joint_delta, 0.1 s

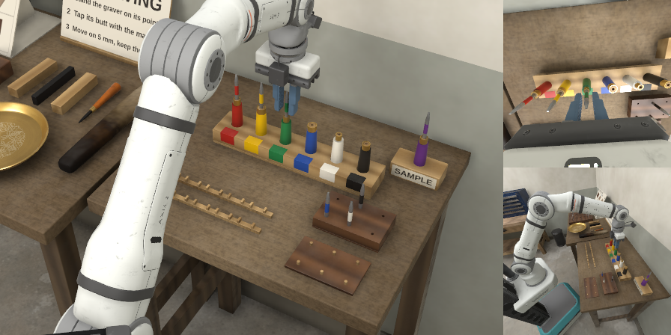R joints 33 35 77 0 68 4, 582 -334 127, 0 0 -100, -59 -81 0, 19. Torso joints 380. Base. Camera -566 -135 1039, 73 -8 -68, -12 -99 -1

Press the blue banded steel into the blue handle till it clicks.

R498444578500478502500 B500500500
